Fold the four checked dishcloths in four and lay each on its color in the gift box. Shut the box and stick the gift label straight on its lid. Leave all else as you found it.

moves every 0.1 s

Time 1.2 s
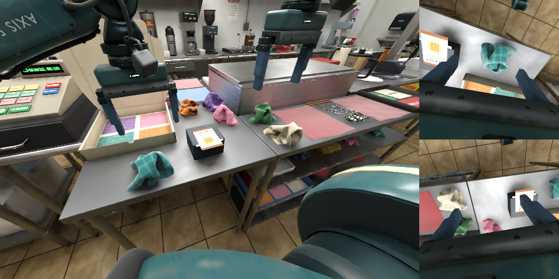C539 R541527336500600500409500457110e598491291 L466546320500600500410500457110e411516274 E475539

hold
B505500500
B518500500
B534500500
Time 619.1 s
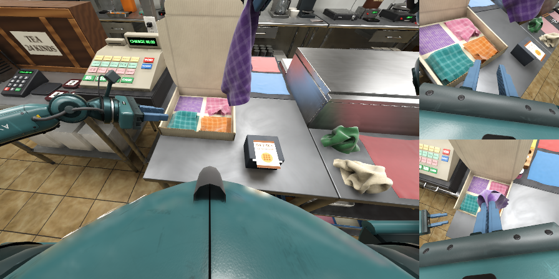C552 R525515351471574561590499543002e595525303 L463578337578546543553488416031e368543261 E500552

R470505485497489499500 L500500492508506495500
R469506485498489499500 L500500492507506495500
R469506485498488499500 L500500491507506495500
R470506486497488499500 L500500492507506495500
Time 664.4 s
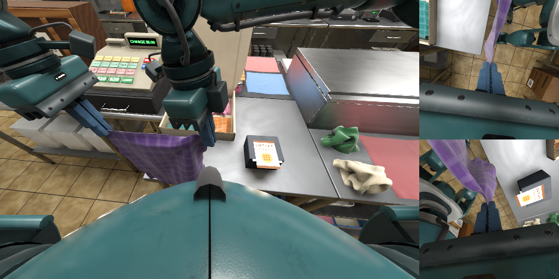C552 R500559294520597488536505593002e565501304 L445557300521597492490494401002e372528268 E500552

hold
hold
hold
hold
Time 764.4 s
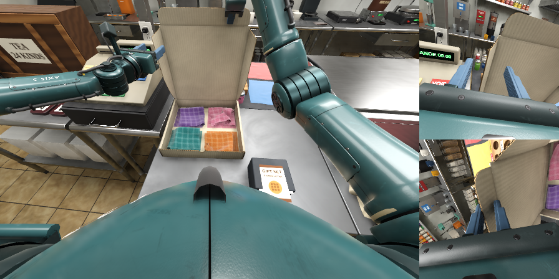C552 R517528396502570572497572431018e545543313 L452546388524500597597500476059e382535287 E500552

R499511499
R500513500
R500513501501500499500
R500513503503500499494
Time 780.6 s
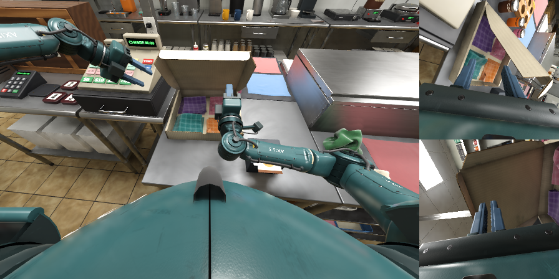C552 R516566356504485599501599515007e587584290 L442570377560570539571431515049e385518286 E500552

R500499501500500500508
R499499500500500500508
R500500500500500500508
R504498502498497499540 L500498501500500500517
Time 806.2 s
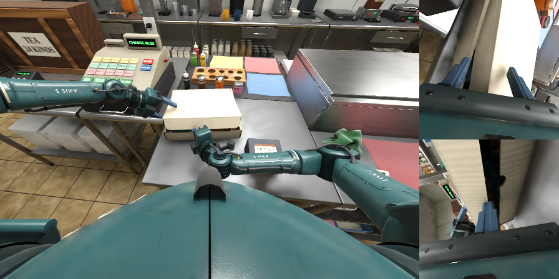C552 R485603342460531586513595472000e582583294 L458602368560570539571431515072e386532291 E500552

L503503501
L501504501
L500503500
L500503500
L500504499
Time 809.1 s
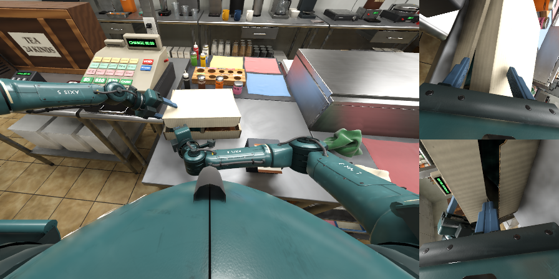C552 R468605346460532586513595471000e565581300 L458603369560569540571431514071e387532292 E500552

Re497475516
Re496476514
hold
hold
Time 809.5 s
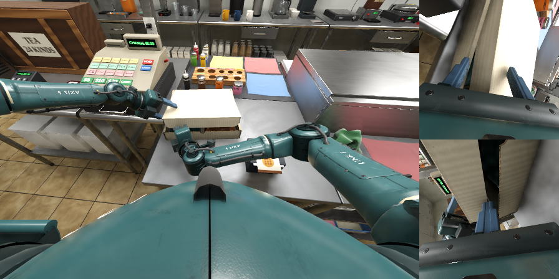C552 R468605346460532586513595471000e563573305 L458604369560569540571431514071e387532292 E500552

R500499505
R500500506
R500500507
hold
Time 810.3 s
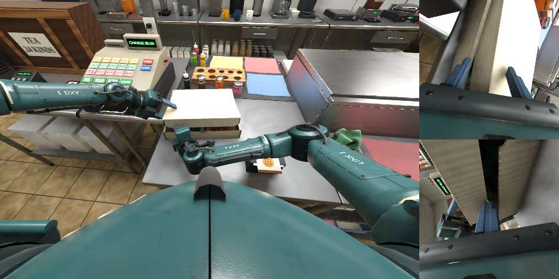C552 R468606347460532586514595471000e563573305 L457604369560570540571431514064e386532291 E500552

L498512496
R500498503 L498511496498501501494
L497512496
L497512496498501501494
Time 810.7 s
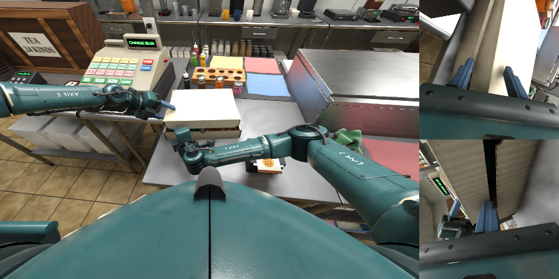C552 R468607347460532586514595471000e563574305 L456605369560569540570430514054e386534291 E500552

R500498504501500500500 L496513496
L497512496498500502495
L496513496
R501497503 L497513496498501502494
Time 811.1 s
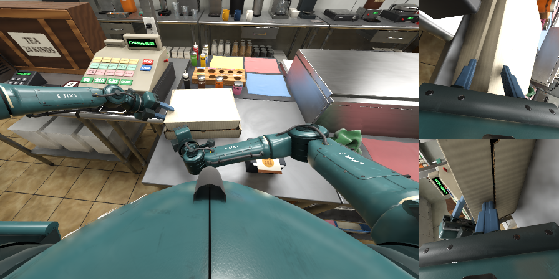C552 R468607347460533585514595470000e563574305 L456605368560569541570430514044e385534290 E500552

L496513496
R501497503 L497512496498501502497
hold
R501498502
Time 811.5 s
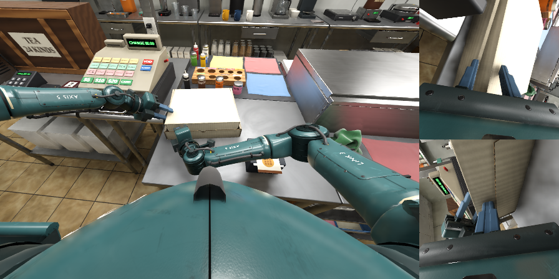C552 R468607347460532586514595471000e563574305 L455606368560569540570430514040e385535290 E500552

hold
hold
hold
R502500500
R504499498
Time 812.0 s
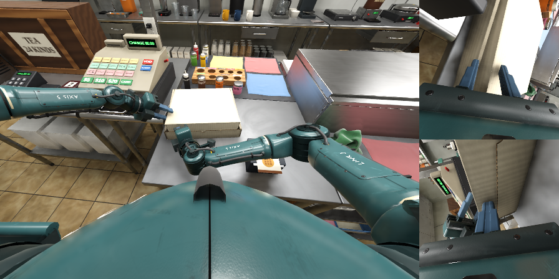C552 R469606347460531586514595472000e563574305 L455606368560569540570430514039e385535290 E500552

R505497495 L498510497
R504495493 L497511496498501501494
R507490494e507493503 L496512496
R510486497499500500500 L495513496498500502490
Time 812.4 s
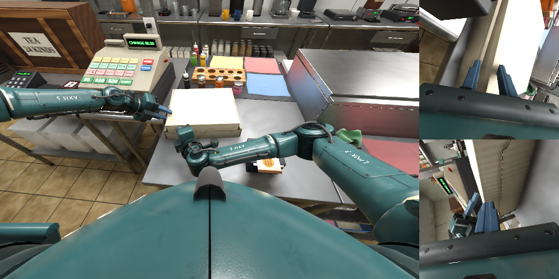C552 R472602344460531586514595472000e566572305 L454607368560569540570430514028e385536290 E500552

R513486500496499498500 L497511497
R515488504493498496500 L498510497498500501496
R517491509491497495500 L497511497
R519495512491497495500
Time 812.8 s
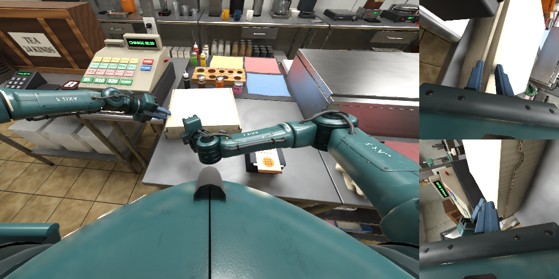C552 R478598345459541582519591464000e574565307 L454608368560569540570430514023e385536289 E500552

R519498514492497496500 L499509497
R518501515493497497500
R518502516493498497500
R518503515493498496500
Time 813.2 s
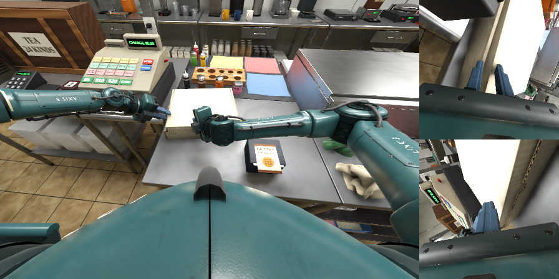C552 R487598352459553574526585454000e582558307 L454608368560569540570430514023e384536289 E500552

R517503515494498496500
R515504514495499497500
R510507509496499498500e506491500 L500506498
R504508503 L501503499
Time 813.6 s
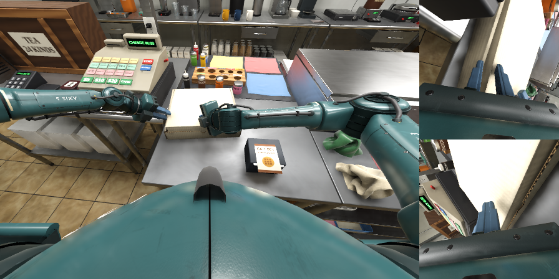C552 R492599357459560569530580449000e587553306 L454607368560569540571431515023e385535289 E500552

R501509501 L502500499
R500509500 L502496499
R500508500 L498492499
R500506500 L494489499
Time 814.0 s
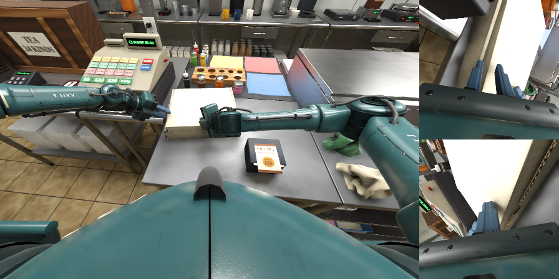C552 R492602357459559569530580449000e587554306 L453605367560570539571431515023e385534289 E500552

R500506500 L491489499
R500508500 L491489499
R500508500 L492489499
R500507500 L492490499
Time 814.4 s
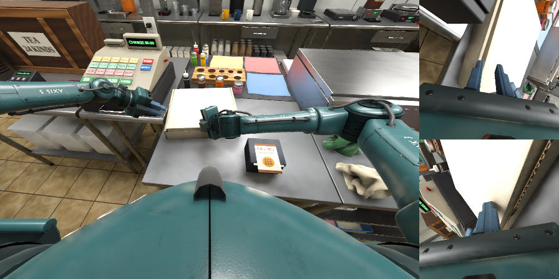C552 R492605357459559569530580449000e587556306 L450600367560570539571431515023e382532286 E500552

R500508500 L492490500
R500508500 L491490499
R500507500 L491490499
R501506500 L492490498
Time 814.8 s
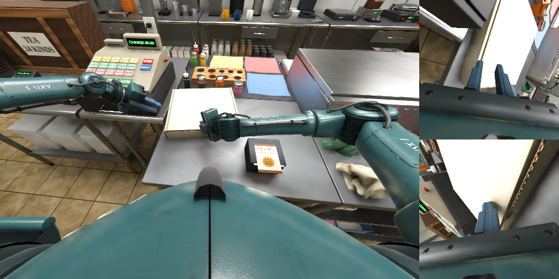C552 R492607356459559569530581449000e586558305 L446595366560570539571431515023e380530284 E500552

L495494499
hold
hold
hold
R500493499 L503496493500501498500
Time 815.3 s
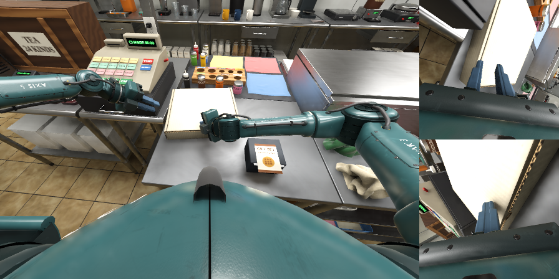C552 R493608356459559569530581449000e586558305 L445594366560570539571431515023e379530282 E500552

R500485497 L505492485501501496500
R500479497 L505490482501500495500
R502480499 L506491481501500495505
R513483506499497499500 L513495478501500494500
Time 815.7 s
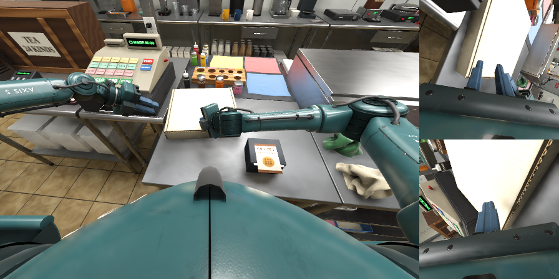C552 R493600355459560569530580449000e588554306 L447591359564566539567427514026e376530276 E500552

R524485512498494499500 L521498474501500492500
R530486515498493498500e526472491 L525500473501500492500
R530487515498493498500 L526501473501500492500
R529486516498493498500 L524501474502500492500
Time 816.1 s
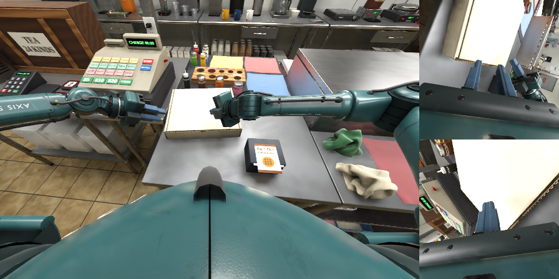C552 R505594361455563564537578450000e598543302 L457590347571557541558419513028e373532272 E500552

R529486515498493498500 L524500475502501492500
R529486515498493498500 L524499474501501492503
R529488516497493498500 L525499474501500492500
R527491517498494498500 L529501474502500491500
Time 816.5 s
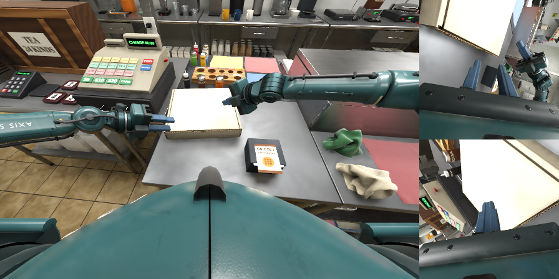C552 R517589368450566556545575451000e605532297 L468590336578547542548413511031e372534270 E500552

R526495519498494498500 L533503474502501491500
R526498520498494498500 L535504475501501491500
R526497520498494499500 L537504475501500491500
R525498519498494499500 L537505474502500491503
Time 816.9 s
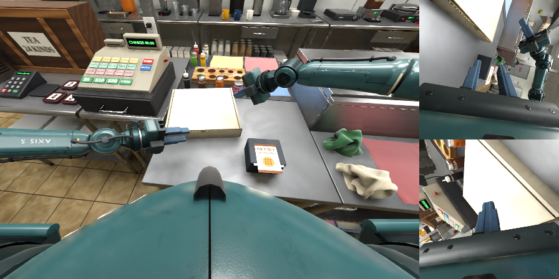C552 R529587376447569550550573453000e607530295 L483592325584535542535407508031e375538276 E500552

R525497520498494498500 L537506474502500491500
R526498520498494498500 L536507475502500491495
R524499519499495499500 L535506475502500491500
R515500511500497499500 L534506477501500493500
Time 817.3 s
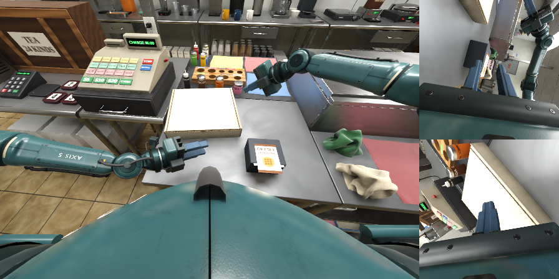C552 R539586384445571544555571455000e606536296 L497594315587524543524403506029e384548287 E500552

L533507478501501495500
L532507478501501496500
R500500500500500500500 L532506478501500496500
L532505479501500495505e534526516
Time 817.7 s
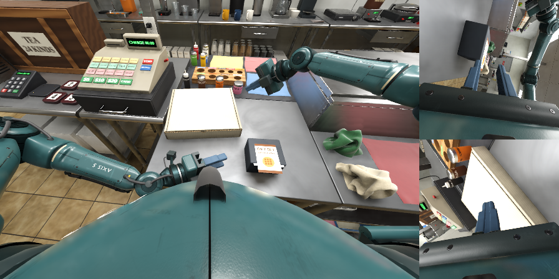C552 R541585386444571543556570457000e606537296 L513597304589516543515401504029e396560296 E500552

L532506479501500495500
L531507478501500496500
L531507478501500496497
L531507478500500496500e535528501
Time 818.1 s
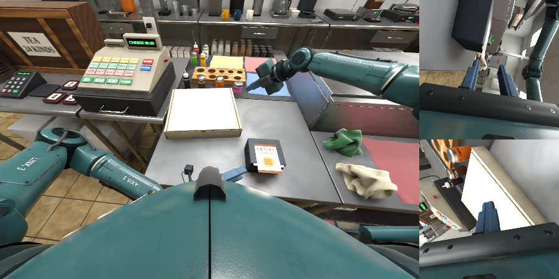C552 R541586386444571543556570457000e606537296 L527600295590509543508400503034e411572299 E500552

L530506480500500496500e535525500
L527507492
L522507505
L520507511
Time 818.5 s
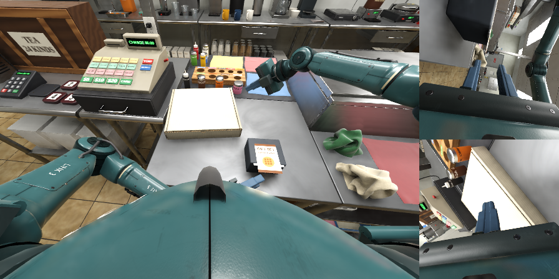C552 R541585386444571543556570457000e606537296 L539603291590505543505400502031e424580299 E500552

L519507510
L512504505
hold
L500500500
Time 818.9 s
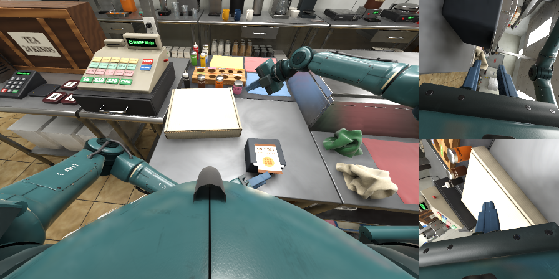C552 R541585386444571543556570457000e606537296 L544605293590506543505400503031e428581299 E500552

hold
L501500501
L504501506
L507503511e506496503
L509503512e508496504
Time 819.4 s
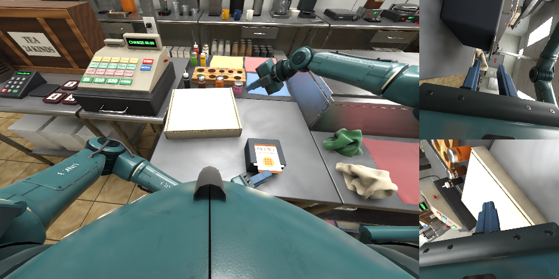C552 R541586386444571543556570457000e606537296 L546606296590506543505400503031e430581300 E500552

L510503511e508498503
L508502509e506499502
L505501506
L504500504
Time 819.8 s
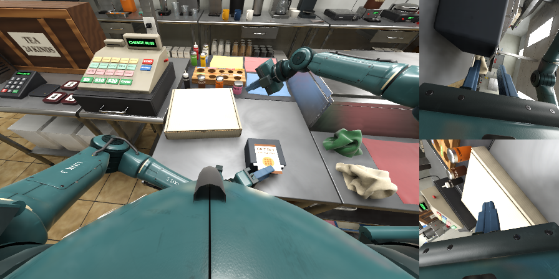C552 R541586386444571543556570457000e606537296 L549606300590506543505400503031e432580301 E500552

L504500503
L502501502
hold
L500500500
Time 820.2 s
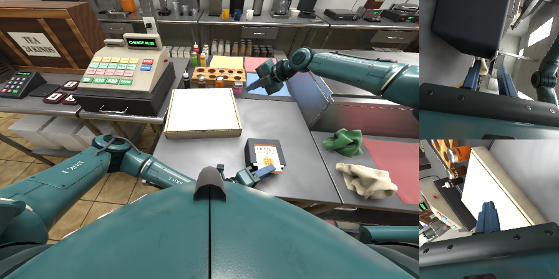C552 R541586386444571543556570457000e606537296 L550607301590506543505400503031e433580301 E500552

hold
L500500500500500500468
L500500500
hold
L501499500
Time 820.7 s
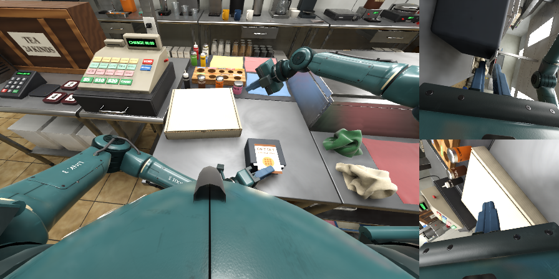C552 R541586386444571543556570457000e606537296 L550607301590506543505400503010e433580301 E500552

hold
hold
hold
hold
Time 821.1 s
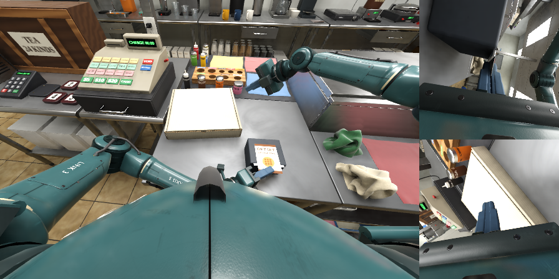C552 R541586386444571543556570457000e606537296 L551606301590504543503400502001e433580301 E500552

L500502501
hold
L501501501
L501500501499500502500
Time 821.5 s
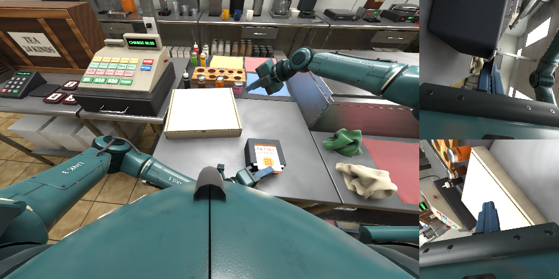C552 R541586386444571543556570457000e606537296 L550606301590504543503400503000e433581301 E500552

L501499501498501502500
L500497500497501502500
L500496500497500502500
L500497500497500502500
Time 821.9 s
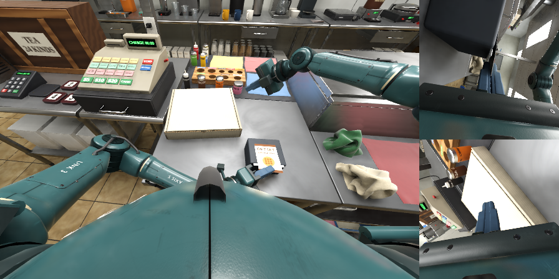C552 R541586386444571543556570457000e606537296 L550604301590506543503400507000e433580301 E500552

L500497499497501502500
L500495499497501502500
L500494498496500502500
L500493499496500502500
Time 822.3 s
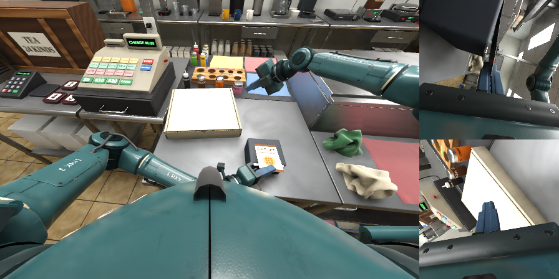C552 R541586386444571543556570457000e606537296 L550602300590509543504401512000e432578302 E500552

L500493499496500501500
L500493499496500501500
L500493498497500501500
hold
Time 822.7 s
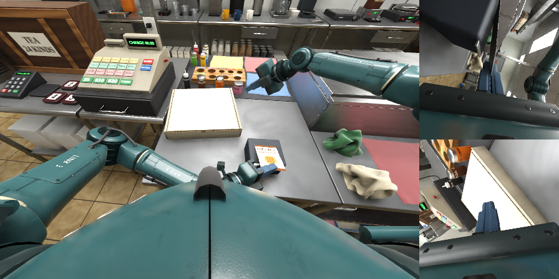C552 R541586386444571543556570457000e606537296 L550599300590513542506402517000e433575304 E500552

hold
hold
L498489502498500500500e499489506
L496478504496499500500e497481510
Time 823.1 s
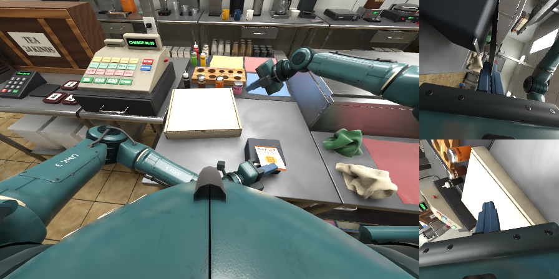C552 R541586386444571543556570457000e606537296 L550597300590514542506402519000e433573305 E500552

L495474505495499500500e496480509
L493477506495499500500e493480508
L485483514496499500500e482480505
L477489522496499500500
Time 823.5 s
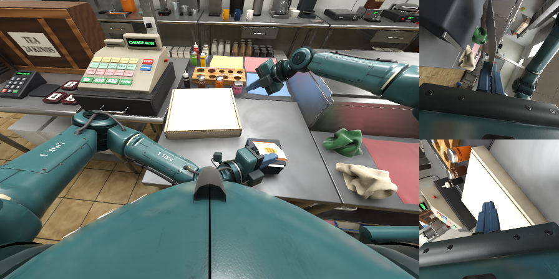C552 R541586386444571543556570457000e606537296 L547588302589516542506403525000e428564308 E500552

L473492526496499500500
L472493527496499500500
L473493526496499500500
L474492525496499500500
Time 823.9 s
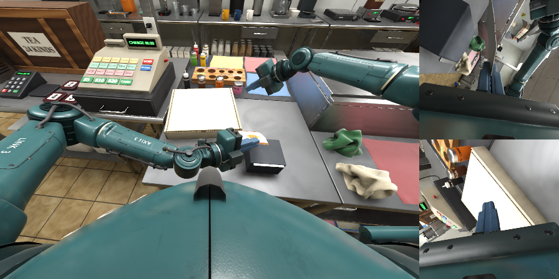C552 R541586386444571543556570457000e606537296 L534584315588519542506405532000e413557306 E500552

L474492525496499500500
L474493526496499501500
L476497527496498501500
L479499528497498500500
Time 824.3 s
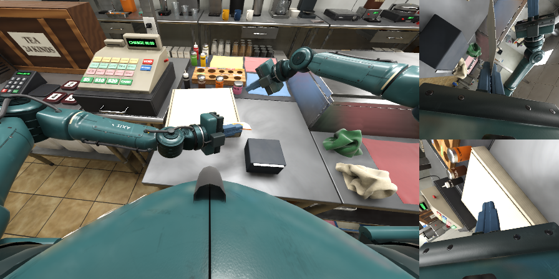C552 R541586386444571543556570457000e606537296 L523582326587523543506408538000e402550302 E500552

L481500529497499500500
L481500530497499500500
L481499531497498500500
L481499531497498500500
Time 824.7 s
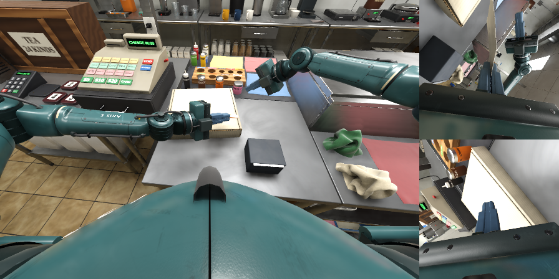C552 R541586386444571543556570457000e606537296 L515581339587525543505409542000e397548299 E500552

L481499530497499500500
L481499529497499500500
L480499529497498500500
L481499530497498500500
